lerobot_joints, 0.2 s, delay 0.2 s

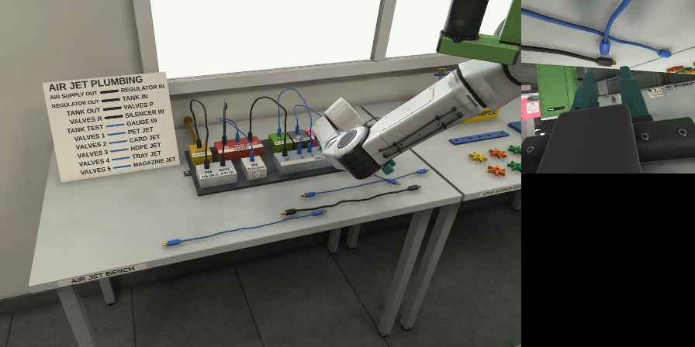R joints -14 41 89 70 -88 -97 -64, 546 -288 58, -75 -7 -65, 10 -100 0, 29. Torso joints 545. Base. Camera 419 825 755, 37 -73 -57, -88 -47 2
{"j1.pos": -13.9, "j2.pos": 41.4, "j3.pos": 88.6, "j4.pos": 69.7, "j5.pos": -87.6, "j6.pos": -97.3, "j7.pos": -64.3, "grip.pos": 31, "t1.pos": 544.9, "forward.pos": 0.0, "left.pos": 0.0, "turn_left.pos": 0.0}

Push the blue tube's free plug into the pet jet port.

{"j1.pos": -13.9, "j2.pos": 40.9, "j3.pos": 88.5, "j4.pos": 69.3, "j5.pos": -87.4, "j6.pos": -96.8, "j7.pos": -64.0, "grip.pos": 34, "t1.pos": 544.9, "forward.pos": 0.0, "left.pos": -0.1, "turn_left.pos": 0.0}
